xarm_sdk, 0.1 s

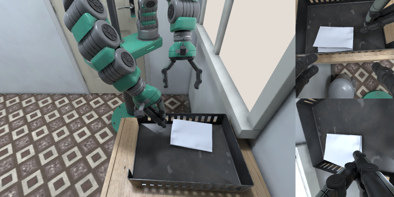R 743 -335 918, 47 35 -81, -65 -48 -59, 0, tips 0 23 142, 12 23 158, -12 23 158. L 702 -214 974, 33 -34 -88, -80 -60 -6, 92, tips 0 56 145, 12 -54 146, -12 -54 146. Camera 963 -591 1326, -57 46 -68, 68 73 -7
right.set_servo_cartesian([743.5, -335.4, 917.6, -144.0, 0.2, -53.8])
right.set_gripper_position(0)
right.move_thumb(0.0, 22.8, 142.0)
right.move_index(11.5, 22.9, 157.8)
right.move_middle(-11.5, 23.0, 157.7)
left.set_servo_cartesian([702.2, -214.2, 973.7, -175.9, -27.8, -54.8])
left.set_gripper_position(623)
left.move_thumb(0.0, 55.6, 145.3)
left.move_index(11.5, -54.1, 146.4)
left.move_middle(-11.5, -53.8, 146.4)

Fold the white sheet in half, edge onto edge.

right.set_servo_cartesian([747.0, -302.4, 899.1, -145.7, 0.1, -54.7])
right.move_thumb(0.0, 30.8, 137.2)
right.move_index(11.5, 15.9, 156.7)
right.move_middle(-11.5, 17.0, 155.2)
left.set_servo_cartesian([701.9, -215.1, 973.8, -175.9, -27.8, -54.8])
left.move_thumb(0.0, 55.0, 145.5)
left.move_index(11.5, -54.3, 146.3)
left.move_middle(-11.5, -53.8, 145.9)
